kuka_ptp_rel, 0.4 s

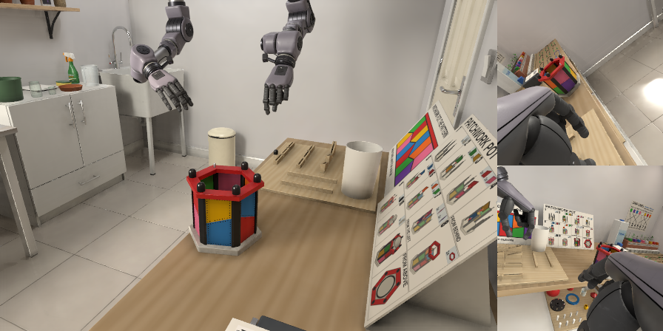R joints -7 -5 76 -124 63 111, 348 12 182, -17 43 -89, 64 73 24, 96, tips 15 -12 123, 26 105 124, 5 106 125, -16 106 122, -40 102 103. L joints -34 9 116 4 -45 5, 283 306 187, 0 0 -100, -100 0 0, 14, tips 14 -26 124, 22 -67 126, 5 -43 74, -11 -40 66, -27 -38 59. Torso joints 732. Base. Camera 1264 625 426, -85 -35 -39, -38 92 2

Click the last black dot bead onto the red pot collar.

R: PTP_REL {A1 0.07, A2 0.03, A3 -0.03, A4 0.01, A5 0.01, A6 0.01}
L: PTP_REL {A1 0.08, A2 -0.06, A3 -0.02, A4 0.00, A5 -0.04, A6 -0.04}
L: GRIP(14.6)
SET_base({forward -61.3, left 0.0, turn_left 0.04})
